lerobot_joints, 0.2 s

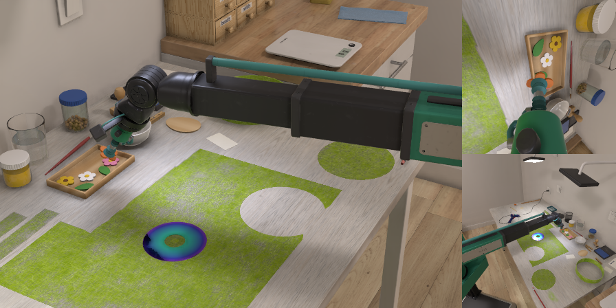R joints -55 89 169 169 0 -57 90, 581 749 845, 30 42 -86, 49 70 52, 0. Torso joints 530. Camera -768 838 1647, 83 -21 -52, -25 -97 -1
{"j1.pos": -54.7, "j2.pos": 88.6, "j3.pos": 169.2, "j4.pos": 169.3, "j5.pos": -0.2, "j6.pos": -57.4, "j7.pos": 90.1, "grip.pos": 0, "t1.pos": 530.0}

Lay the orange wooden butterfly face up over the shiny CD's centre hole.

{"j1.pos": -56.3, "j2.pos": 87.5, "j3.pos": 137.1, "j4.pos": 137.1, "j5.pos": 0.4, "j6.pos": -49.3, "j7.pos": 89.6, "grip.pos": 0, "t1.pos": 530.0}
